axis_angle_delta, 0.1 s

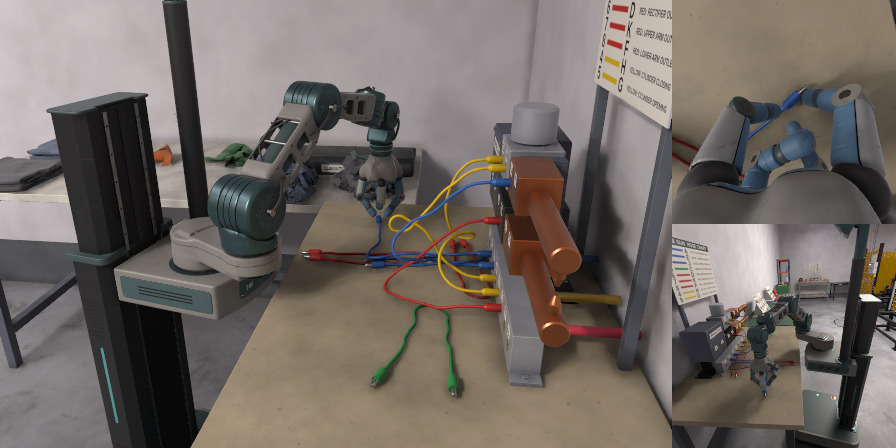R 329 425 44, -2 3 -100, 94 34 -1, 17, tips 0 -18 157, 45 0 158, 0 18 158, 23 0 98. Base. Camera 758 -962 601, -35 86 -38, 93 36 -2

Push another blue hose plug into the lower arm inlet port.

position: -0.2 0.1 -1.0; thumb: 0.0 0.0 0.0; index: 0.0 0.0 0.0; middle: 0.0 0.0 0.0; ring: 0.0 0.0 0.1
base: 0.0 0.0 0.0
